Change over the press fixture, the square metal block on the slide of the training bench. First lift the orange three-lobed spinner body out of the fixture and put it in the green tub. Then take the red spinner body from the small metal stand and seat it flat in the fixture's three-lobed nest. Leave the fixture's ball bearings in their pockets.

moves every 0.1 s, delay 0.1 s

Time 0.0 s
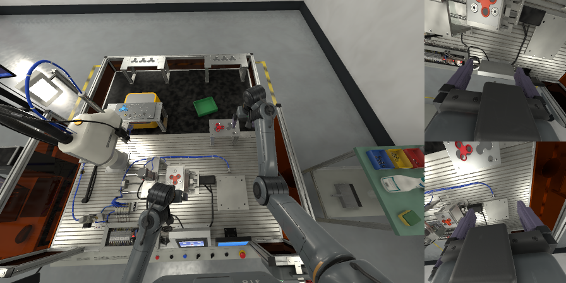C565 R542660350500600499600500505094e552628264 L458685260500600500600500503094e434646174

hold
B501502504
B502506515
B504512529
B506518542
B508523553
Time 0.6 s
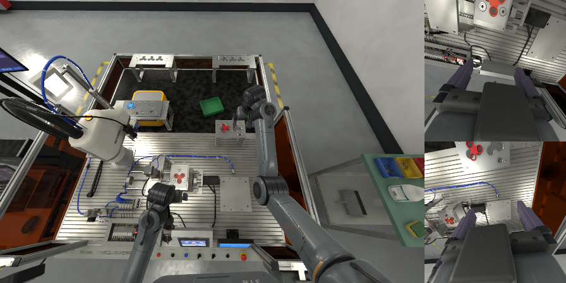C565 R542660350500600499600500505094e554628263 L458685260500600500600500503094e435646175

B509527562
B509529568
B509530571
B510531571
B509529568
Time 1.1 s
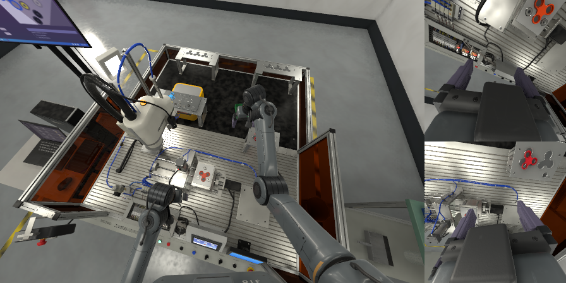C565 R542660350500600499600500505094e556628262 L458685260500600500600500503094e436646175

B508526562
B507522552
B506518541
B504512528
B502506514
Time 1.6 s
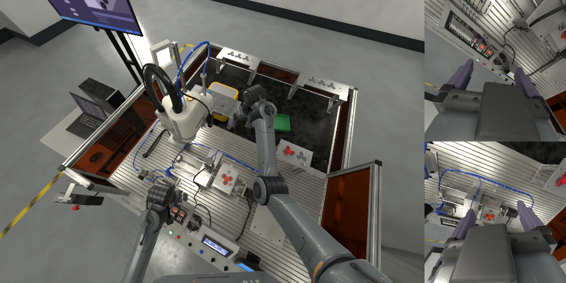C565 R541660350500600499600500505094e554628264 L457685260500600500600500503094e435646175

hold
hold
hold
hold
R500501499 L499499502
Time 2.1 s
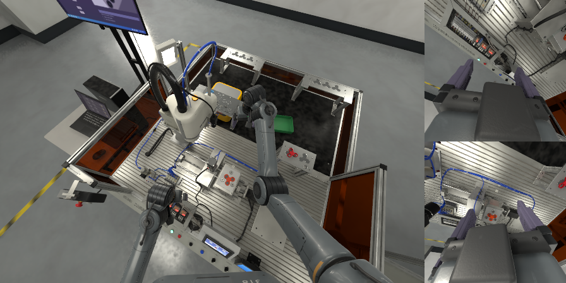C565 R542660350500600499600500505094e552628264 L458685260500600500600500503094e434646174

R499507491500502500500 L497496510502499500500
R497514482500504500500 L493492521505499501500
R495522473500506500500 L489488532507498501500
R494528467500508500500 L486484540509497501500
R494531463500509500500 L485482544510497501500
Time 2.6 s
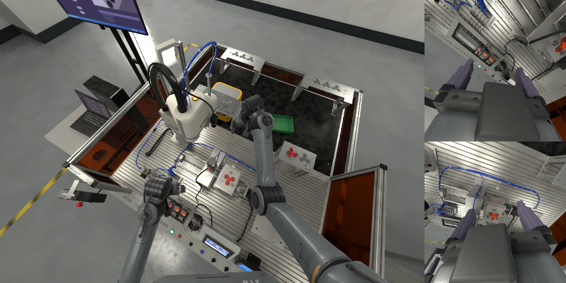C565 R540668341500600499600500498094e551634257 L454681272499600508600501506094e434648180

R493532461500509500500 L483483545511497501500
R493533462500509500500 L481482545511498502500
R493534463499509500500 L479481544510498502500
R494533464499508500500 L477481545511497501500
R495531464500508500500 L476482543511497501500
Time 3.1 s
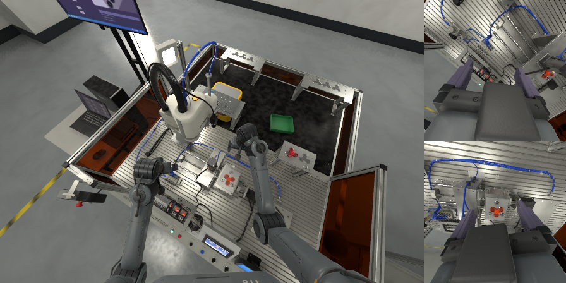C565 R537686320500600499598500480094e553646235 L443671296496596527599501511094e435651196

R494532462500509500500 L474483540510497502500
R493533462500509500500 L472483539510497502500
R493531463500508501500 L469483538510497501500
R495528466500508501500 L468484538510497501500
R496522474500506500500 L467484537510498502500
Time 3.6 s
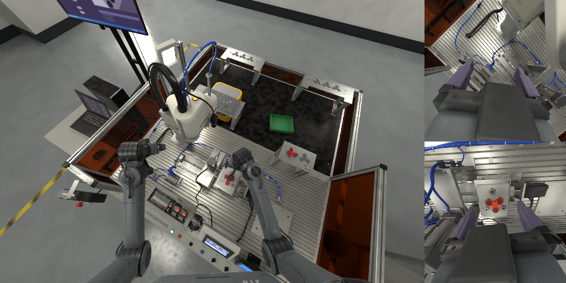C565 R533703299500600499593500464094e560651215 L427661319491589545599501517094e436651210

R496514483500504500500 L469484534509498502500
R498507492 L475487527507498501500
L482492519505498501500
L491497510503499500500
R500500499
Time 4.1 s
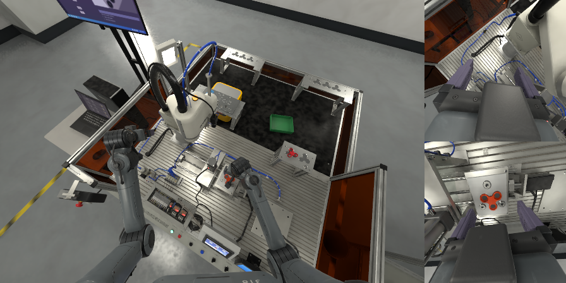C565 R532709293500600499591500460094e564651208 L414655333488582555598501521094e437649222

hold
hold
hold
L500500500
R500502501500500500497
R498510502
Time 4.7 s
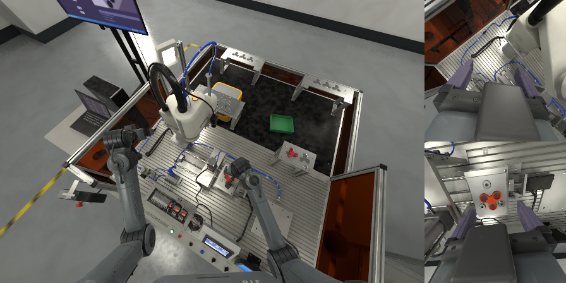C565 R532709293500600499592500460094e564651208 L414655334488582556598500521094e438649223

R495520503500500500492
R492530504
R491535505500499500500
R494530503
R497522501
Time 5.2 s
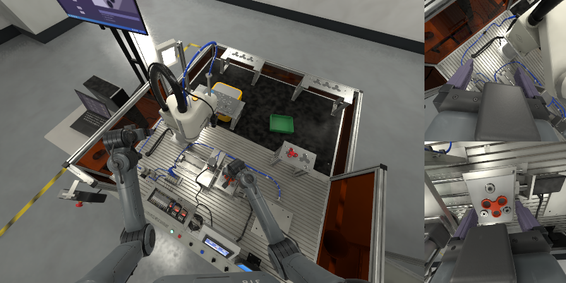C565 R529722294500600499592499460086e565651213 L414655334488582556598500521094e438649223

R499515500
R501511500
R501506500
hold
hold
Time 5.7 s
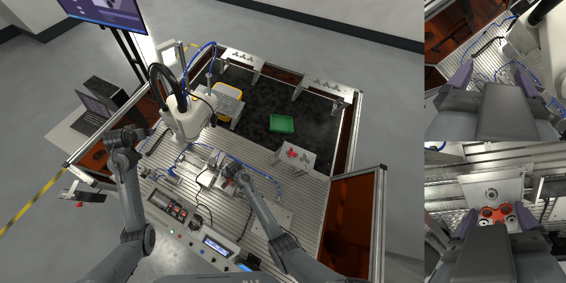C565 R529730295500600499592500460086e566651216 L414655334488582556598500521094e438649223

hold
hold
R500500500500500500478
hold
hold
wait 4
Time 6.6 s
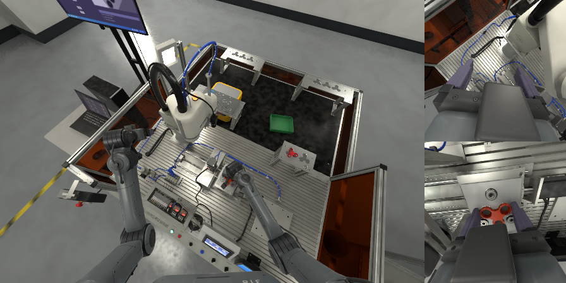C565 R529730295500600499592500460070e566651216 L414655334488582556598500521094e438649223

hold
R499494501500500500490
R500485501
R508480500
R522480498500498500500
R535484496500497500500
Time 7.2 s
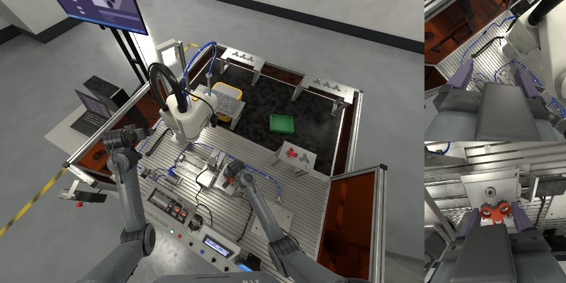C565 R531723295500600499592500461070e566651213 L414655334488582556598500521094e438649223

R544491494500496500500
R548495493500496500500
R550496494500496499500
R550496495500496499500
R550495495499496500500
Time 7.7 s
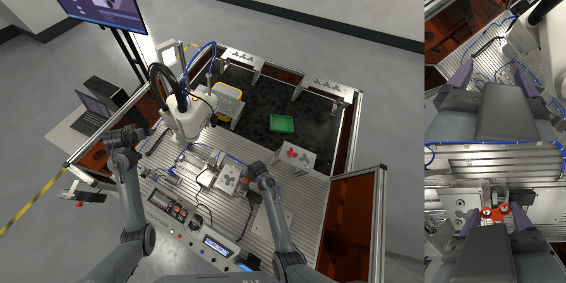C565 R557718292500600499595500468070e568651204 L414655334488582556598500520094e438649223

R550495493499496500500
R549496493500496499500e500500502
R550497493500496499500
R551496494500496500500
R550496494500496500500
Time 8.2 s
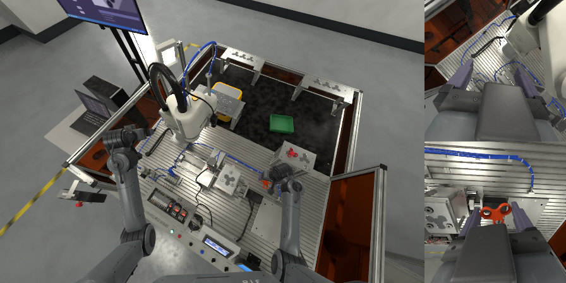C565 R585716288500600499597500476070e566651203 L414655334488582556598500521094e438649223

R551497493500496499500
R552497493500496499500 L500500500
R550497493500496500500
R549496494500496500500
R550495495500496499500
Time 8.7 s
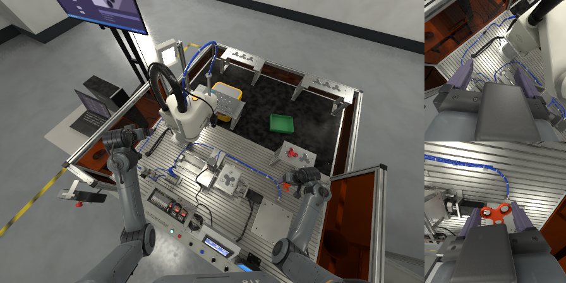C565 R613714285499600499599501484070e569651211 L414655334488582556598500521094e438649223

R550495496499496499500
R550495495499496500500
R549495495500496500500
R547495494500496500500
R541496494500496499500e533490506
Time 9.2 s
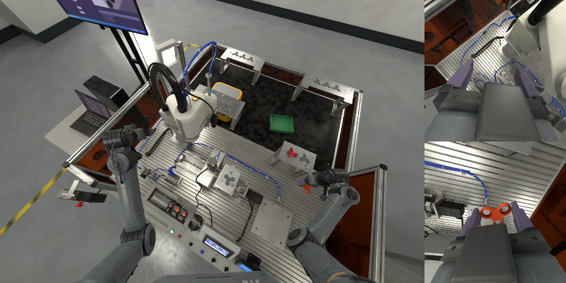C565 R640712282500600499600500492070e583649220 L414655334488582556598500521094e438649223

R532497496500497499500
R520498497
R507499500
hold
hold
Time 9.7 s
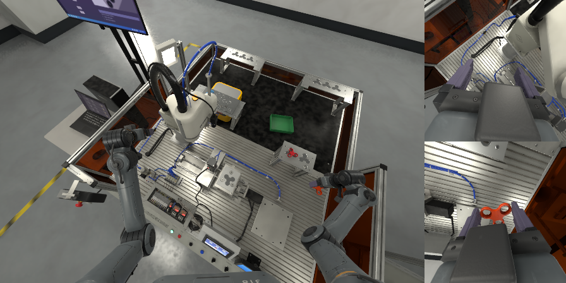C565 R653711280500600498600500495070e595645222 L414655334488582556598500521094e438649223

R500500500
B500498502
B501492507
B503483514
B506474523
B508466530
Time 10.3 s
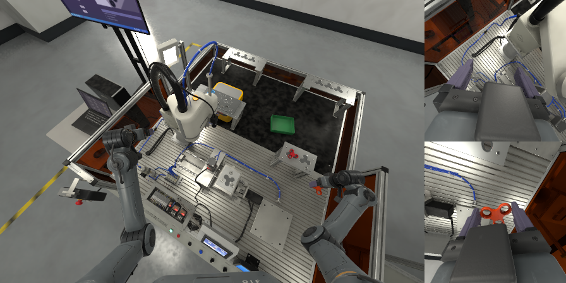C565 R652711280500600498600500495070e595645222 L413655334488582556598500521094e438649223

B509459537
B510452543
B512446548
B513442552
B514439555
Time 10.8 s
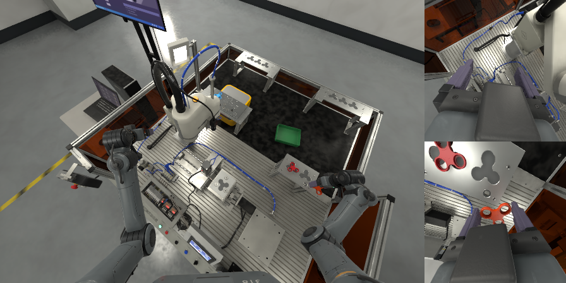C565 R652711280500600498600500495070e595645222 L413655333488582556598500520094e438649223

B515436558
B516434559
B516434559
B516435559
B515438557
